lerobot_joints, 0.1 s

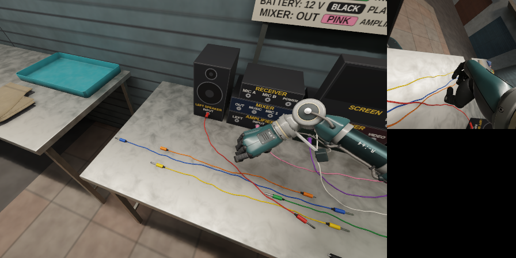R joints 45 69 -51 108 -63 70 93, 430 -188 165, 17 20 -96, -32 94 14, 13, tips 17 27 106, 17 67 108, 6 43 74, -10 40 66, -21 39 60. Torso joints 711. Base. Camera 132 -9 651, 67 -3 -74, -5 -100 0
{"j1.pos": 44.6, "j2.pos": 69.2, "j3.pos": -50.5, "j4.pos": 108.1, "j5.pos": -62.9, "j6.pos": 69.9, "j7.pos": 93.3, "grip.pos": 13, "thumb_x.pos": 16.9, "thumb_y.pos": 27.1, "thumb_z.pos": 106.1, "index_x.pos": 17.2, "index_y.pos": 66.9, "index_z.pos": 108.1, "middle_x.pos": 6.4, "middle_y.pos": 43.0, "middle_z.pos": 73.9, "ring_x.pos": -9.9, "ring_y.pos": 40.3, "ring_z.pos": 66.0, "little_x.pos": -21.4, "little_y.pos": 39.3, "little_z.pos": 59.6, "t1.pos": 711.1, "forward.pos": 0.0, "left.pos": 0.0, "turn_left.pos": 0.0}

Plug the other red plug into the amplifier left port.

{"j1.pos": 53.0, "j2.pos": 68.7, "j3.pos": -62.0, "j4.pos": 106.7, "j5.pos": -62.5, "j6.pos": 74.2, "j7.pos": 91.6, "grip.pos": 14, "thumb_x.pos": 16.5, "thumb_y.pos": 27.5, "thumb_z.pos": 105.8, "index_x.pos": 17.0, "index_y.pos": 66.8, "index_z.pos": 108.0, "middle_x.pos": 6.3, "middle_y.pos": 43.1, "middle_z.pos": 74.0, "ring_x.pos": -9.9, "ring_y.pos": 40.3, "ring_z.pos": 65.4, "little_x.pos": -21.2, "little_y.pos": 39.4, "little_z.pos": 59.7, "t1.pos": 710.5, "forward.pos": 0.0, "left.pos": 0.0, "turn_left.pos": 0.0}
